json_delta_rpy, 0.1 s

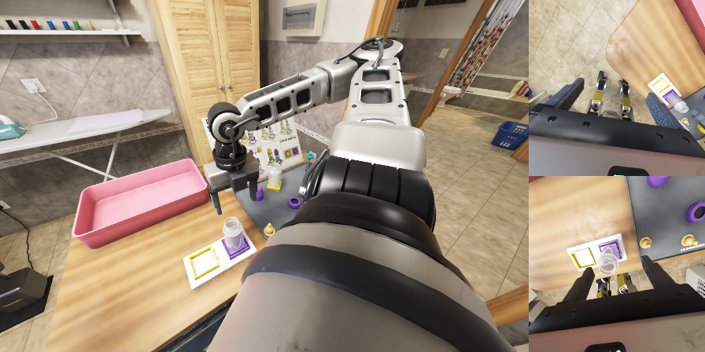R 284 -321 174, 0 1 -100, -55 -84 -1, 84. L 401 43 305, 0 0 -100, 0 -100 0, 110. Base. Head -63 39. Camera 79 -77 507, 36 -70 -62, -89 -45 0

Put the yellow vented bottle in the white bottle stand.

{"right": {"position": {"x": 0.6, "y": -19.2, "z": -0.9}, "rotation": {"roll": -0.1, "pitch": 0.0, "yaw": -1.5}}}
